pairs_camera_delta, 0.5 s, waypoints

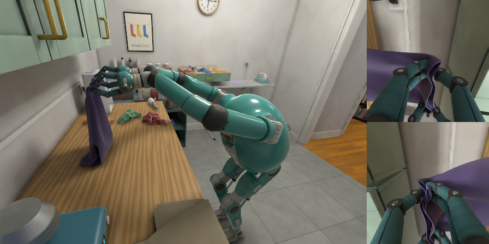R -381 -195 743, -97 16 -20, 5 89 46, 0, tips 0 -11 145, 12 4 147, -12 3 146. L -342 -136 643, -96 18 -19, -7 -88 -47, 0, tips 0 11 146, 12 -4 148, -12 -3 146. Base. Camera 1433, 3 -90 -44

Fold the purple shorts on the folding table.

R: position x=+72 y=+49 z=+45 rotation rx=+2.8 ry=+5.1 rz=-10.4 thumb thumb_x=+0 thumb_y=+28 thumb_z=-17 index index_x=+0 index_y=-22 index_z=-13 middle middle_x=+0 middle_y=-20 middle_z=-12 | L: position x=+70 y=+47 z=+44 rotation rx=+2.7 ry=+5.1 rz=-10.1 thumb thumb_x=+0 thumb_y=-31 thumb_z=-19 index index_x=+0 index_y=+25 index_z=-14 middle middle_x=+0 middle_y=+20 middle_z=-12 | base forward=+0 left=+0 turn_left=+0.0
